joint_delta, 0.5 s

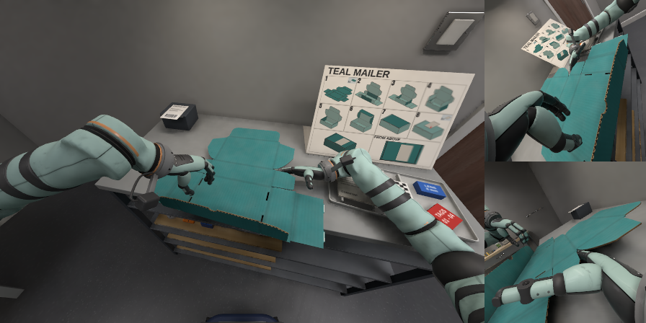R joints 45 49 -22 90 146 -88 41, 481 -133 870, -68 66 -32, 73 66 -18, 81, tips 68 -22 80, 22 120 82, 3 129 86. L joints 71 65 -37 133 100 -90 61, 444 102 943, 2 -3 -100, -68 73 -3, 35, tips 13 -15 104, 18 -63 105, 4 -63 105. Torso joints 154. Base. Head 0 31. Camera 212 0 1266, 70 0 -72, 0 -100 0

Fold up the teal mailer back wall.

R500500500500500500499500t500499500i500501499m500500500 L438496563410609556180499t500500500i500499500m500500500 B500500500 E499500
